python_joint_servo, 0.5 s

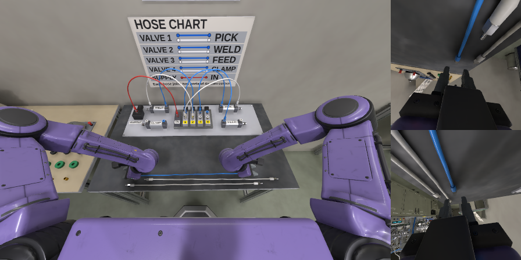R joints 105 28 36 124 -69 -108 39, 334 -284 47, 2 -71 -71, 100 3 0, 27. L joints 107 40 32 128 -74 -111 37, 318 338 48, -3 71 -71, -100 -4 0, 32. Torso joints 829. Base. Head 0 54. Camera 122 0 685, 58 0 -81, 0 -100 0
right.servo_j([1.835, 0.481, 0.625, 2.169, -1.203, -1.887, 0.677])
right.gripper.move(0.027)
left.servo_j([1.862, 0.707, 0.555, 2.236, -1.300, -1.929, 0.653])
left.gripper.move(0.032)
torso.move(0.829)
base.move(0.000, 0.000, 0.000)
head.move(0.001, 0.949)

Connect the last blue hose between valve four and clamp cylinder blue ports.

right.servo_j([1.750, 0.458, 0.623, 2.099, -1.259, -1.860, 0.675])
left.servo_j([1.763, 0.669, 0.565, 2.169, -1.355, -1.896, 0.676])
torso.move(0.828)
head.move(-0.001, 0.948)
